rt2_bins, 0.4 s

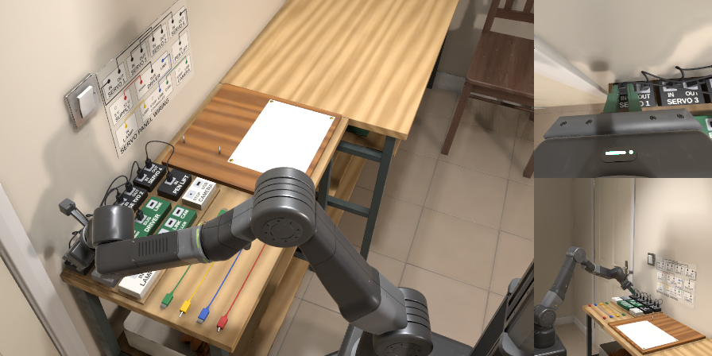R 769 140 58, 64 0 -77, 1 -100 1, 14. Base. Camera 99 615 1045, 27 -63 -72, -91 -40 1

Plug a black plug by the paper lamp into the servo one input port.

0 128 128 121 128 128 128 255 128 128 128
